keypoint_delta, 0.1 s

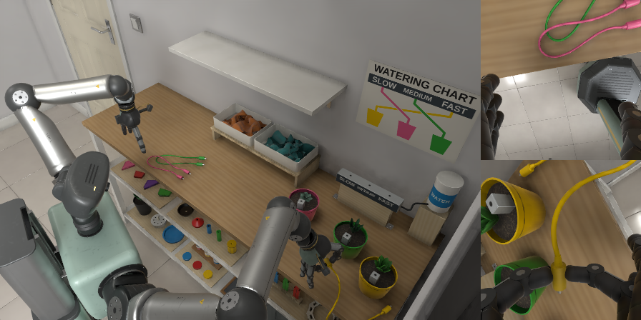R 236 994 609, 49 87 4, -82 47 -32, 10, tips 0 -17 128, 23 79 145, 0 11 130, -23 85 142. L -446 939 1158, 0 100 0, 53 0 -85, 126, tips 0 76 145, 23 -74 147, 0 -74 147, -23 -74 147. Base. Camera 1107, -2 68 74, 100 3 0

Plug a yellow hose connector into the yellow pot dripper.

R485495508508492499527485502t500505498i500500500m500492496r500503498 L500500500
